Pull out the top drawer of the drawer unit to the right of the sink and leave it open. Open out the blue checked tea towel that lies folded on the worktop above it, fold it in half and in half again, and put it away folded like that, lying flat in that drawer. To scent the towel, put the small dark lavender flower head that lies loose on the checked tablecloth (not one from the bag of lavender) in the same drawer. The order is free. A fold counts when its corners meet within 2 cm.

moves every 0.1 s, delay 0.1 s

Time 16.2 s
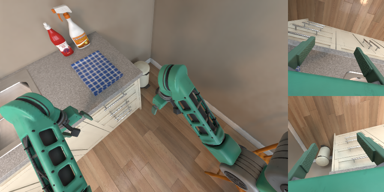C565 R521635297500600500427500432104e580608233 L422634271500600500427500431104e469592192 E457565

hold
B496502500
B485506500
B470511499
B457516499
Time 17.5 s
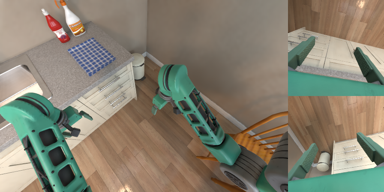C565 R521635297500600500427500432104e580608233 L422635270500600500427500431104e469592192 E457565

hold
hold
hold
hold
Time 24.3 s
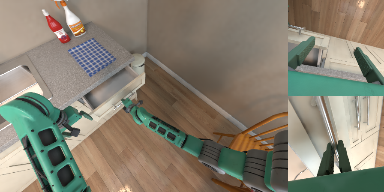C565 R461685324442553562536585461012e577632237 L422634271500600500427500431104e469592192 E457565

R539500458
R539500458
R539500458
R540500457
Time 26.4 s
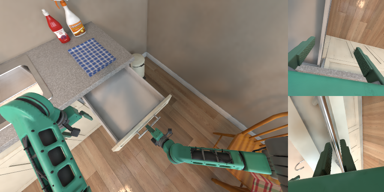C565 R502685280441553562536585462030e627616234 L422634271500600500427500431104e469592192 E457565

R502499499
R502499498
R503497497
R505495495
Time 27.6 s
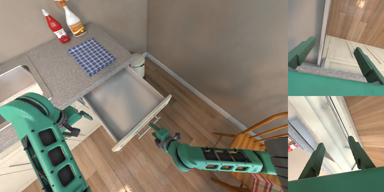C565 R509664274456575550525563426060e630611232 L422634271500600500427500431104e469592192 E457565

R488478511477520498500
R487486513480523497500
R485491516481526497500
R483494518481526497500
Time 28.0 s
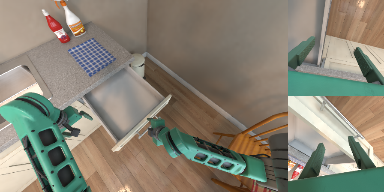C565 R503658279472589536500537407060e609621227 L422634271500600500427500431104e469592191 E457565

R481496519481526496500
R481496518482525496500
R480496518482526496500
R482496516483524496500
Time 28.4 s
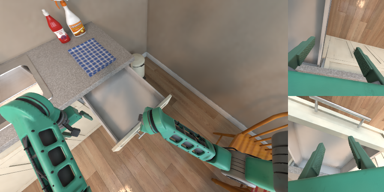C565 R496656286486597519467514407060e584625234 L422634271500600500427500431104e469592191 E457565

R488497510488516498500
Re480519510
R501501499
hold
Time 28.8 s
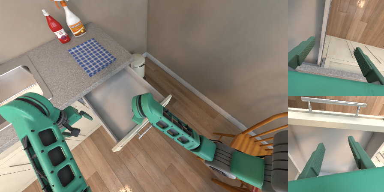C565 R493655289490599510454504411060e575625238 L422634271500600500427500431104e469592192 E457565

hold
hold
hold
R501502500
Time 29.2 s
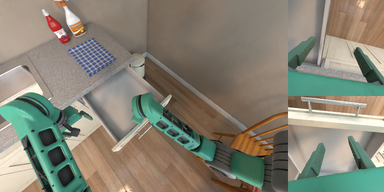C565 R492655289490599510454505411060e576625238 L422634271500600500427500431104e469592192 E457565

hold
hold
hold
R500499500
R500496499e500495500 L500496500e500496500
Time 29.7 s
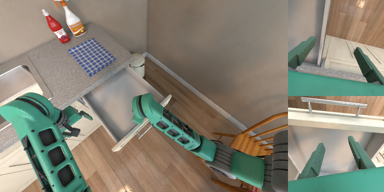C565 R493656289490599510454505411060e576625238 L422634271500600500427500431104e469592192 E457565

R500489500e500488500 L500489500e500489500
R500481500e500481500 L500480500e500481500
R500475500e499477501 L500474500e500476500
R500471500e498475501 L500471500e500473501
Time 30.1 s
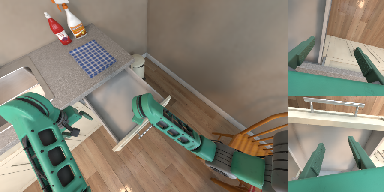C565 R493655289490599510454505411060e576625238 L422633271500600500427500432104e469591192 E457565

R500472500e499475501 L500473500e500474501
R500475500e499476500 L500476500e500476500
R500478500e500476500 L500477500e500477500
R500476500e500475500 L500476500e500476500
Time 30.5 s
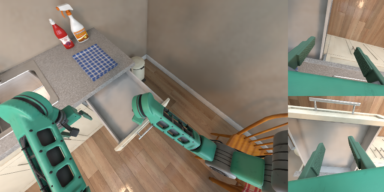C565 R493654289490599510454505411060e575624238 L422633271500600500427500432104e469591192 E457565

R500476500e500476500 L500475500e500476500
R500479500e500477500 L500479500e500478500
R500486500e501481499 L500486500e500482500
L500494500
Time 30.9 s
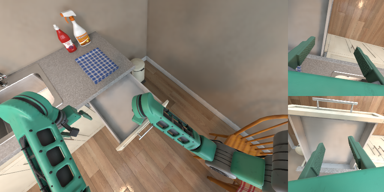C565 R492655289490599510454505411060e576624238 L422634271500600500427500431104e469591192 E457565

hold
hold
R500498500
hold
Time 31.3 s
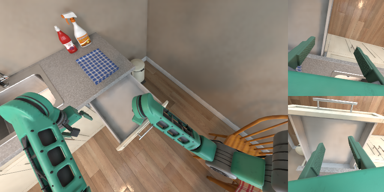C565 R493655289490599510454505411060e576624238 L422634271500600500427500431104e469591191 E457565

hold
E510501
E535503
E569507
